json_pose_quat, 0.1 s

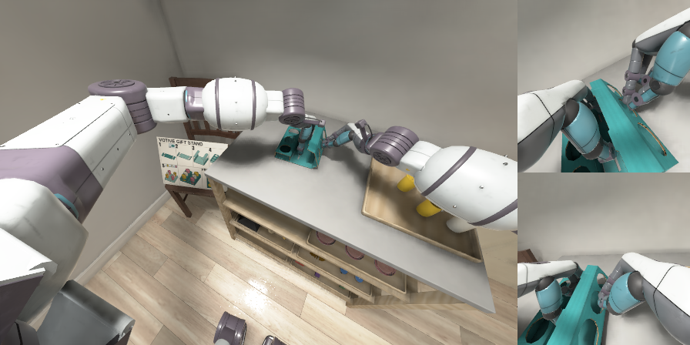R 792 -29 901, 7 66 -74, 99 -12 -1, 0, tips 20 50 153, 25 63 155, 9 55 80. L 798 51 867, -2 -14 -99, -99 12 0, 53, tips 21 -8 153, 21 -108 155, 9 -54 93. Base. Head 22 52. Camera 209 29 1376, 57 23 -79, 38 -93 0
{"right": {"position": [0.792, -0.029, 0.901], "rotation": [0.240, -0.700, -0.619, -0.265], "gripper": 0.000, "thumb": [0.020, 0.050, 0.153], "index": [0.025, 0.063, 0.155], "middle": [0.009, 0.055, 0.080]}, "left": {"position": [0.798, 0.051, 0.867], "rotation": [0.053, 0.661, -0.747, 0.047], "gripper": 0.053, "thumb": [0.021, -0.008, 0.153], "index": [0.021, -0.108, 0.155], "middle": [0.009, -0.054, 0.093]}, "base": [0.000, 0.000, 0.000], "head": [0.385, 0.909]}

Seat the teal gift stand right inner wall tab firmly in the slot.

{"right": {"thumb": [0.024, 0.073, 0.144], "index": [0.030, 0.040, 0.145]}, "left": {"position": [0.798, 0.051, 0.864], "rotation": [0.052, 0.661, -0.747, 0.047], "index": [0.022, -0.108, 0.155]}, "head": [0.383, 0.907]}
